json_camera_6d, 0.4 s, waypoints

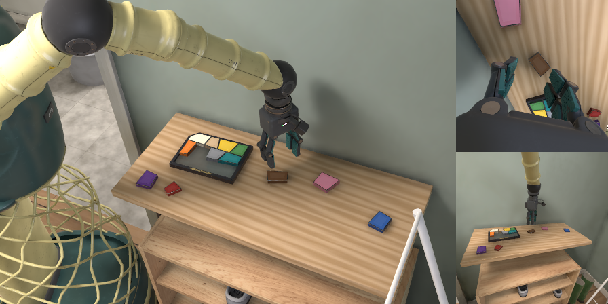R 132 0 1391, 9 70 71, -87 40 -28, 62. Base. Camera 1076, -10 -70 -71
{"arm": {"position": [0.132, 0.000, 1.391], "rotation": [0.476, 0.590, -0.652, -0.874, 0.397, -0.278], "gripper": 0.062}, "base": [0.000, 0.000, 0.000]}

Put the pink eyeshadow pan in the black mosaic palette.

{"arm": {"position": [0.242, 0.053, 1.377], "rotation": [0.785, 0.380, -0.489, -0.611, 0.605, -0.510], "gripper": 0.062}, "base": [0.000, 0.000, 0.000]}
